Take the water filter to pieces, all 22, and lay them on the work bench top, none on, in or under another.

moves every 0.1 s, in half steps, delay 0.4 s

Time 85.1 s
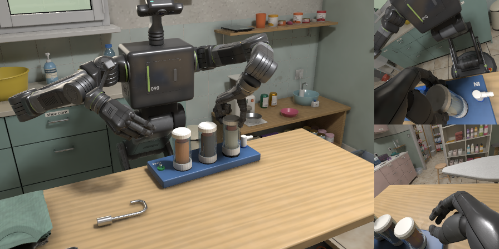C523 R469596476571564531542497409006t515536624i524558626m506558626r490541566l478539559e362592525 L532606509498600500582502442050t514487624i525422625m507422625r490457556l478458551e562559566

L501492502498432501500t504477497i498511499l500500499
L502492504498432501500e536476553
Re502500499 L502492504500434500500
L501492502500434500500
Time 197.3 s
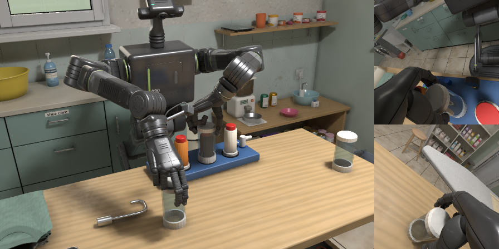C523 R487620430501600500543500410079t515499624i524594626m507594625r490541562l479539556e418562506 L511608499498600500593502463056t515489624i523416626m506420625r490460566l479461560e553567558

Li500505500
Lt500492499i500504499m500504499l500500499
Rr500499501 Lt501478497i499509498m500510497r500500497l500500498
Rl501500500 Lt502466493i499516497m500516496l501500497
R502496504r500499501 Lt503466493i498517497m499516496r500500497
R505496504 Lt503465491i498519496m499518495r500500497l501499497
Lr500500497
Li498519496r500500497l500500498
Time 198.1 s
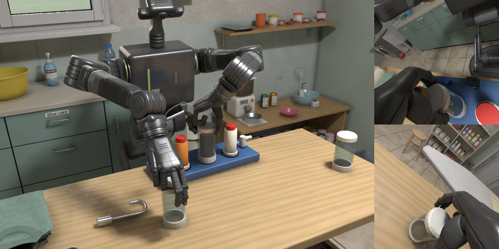C523 R487620430501600500543500410080t515499624i524594626m507594625r490541565l478539560e418562506 L511608499498600500593502463052t515488624i524421625m506421625r490460566l478461559e553567558

R502498504 Lr500500497l500500498
hold
Lr500499497l500499498
R499492503 L499498503500496500500
